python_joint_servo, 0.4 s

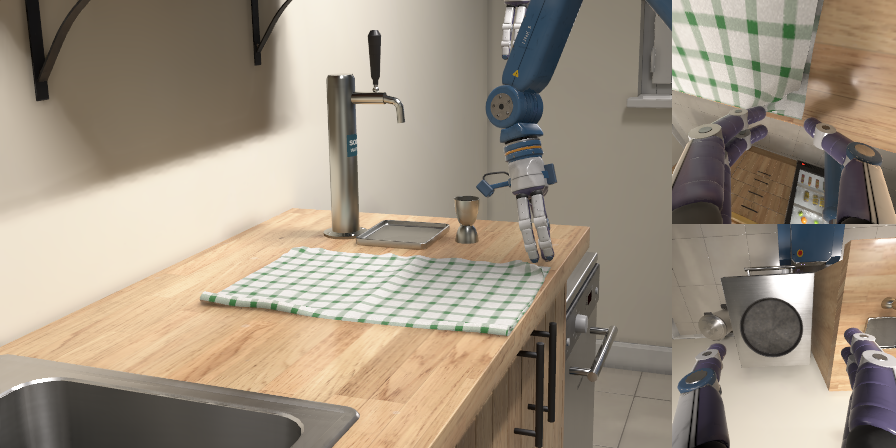R joints 164 1 84 -1 -79 -90, 533 -235 1224, 0 0 -100, 0 100 0, 126, tips 0 -75 146, 12 74 147, -12 74 147. L joints 149 -1 126 -22 -39 115, 372 280 942, -26 25 -93, 6 -96 -27, 41, tips 0 31 146, 12 -28 146, -12 -26 146. Torso joints 729. Camera 76 1709 1340, 40 -88 -23, -91 -41 -4
right.servo_j([2.864, 0.023, 1.462, -0.022, -1.386, -1.576])
right.gripper.move(0.126)
right.move_thumb(0.000, -0.075, 0.146)
right.move_index(0.012, 0.074, 0.147)
right.move_middle(-0.012, 0.074, 0.147)
left.servo_j([2.595, -0.014, 2.207, -0.383, -0.682, 2.006])
left.gripper.move(0.041)
left.move_thumb(0.000, 0.031, 0.146)
left.move_index(0.012, -0.028, 0.146)
left.move_middle(-0.012, -0.026, 0.146)
torso.move(0.729)

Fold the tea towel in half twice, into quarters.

right.servo_j([2.863, 0.026, 1.461, -0.024, -1.385, -1.576])
left.servo_j([2.717, 0.354, 2.188, -0.560, -0.795, 1.988])
left.gripper.move(0.050)
left.move_thumb(0.000, 0.034, 0.145)
left.move_index(0.012, -0.033, 0.146)
left.move_middle(-0.012, -0.033, 0.146)
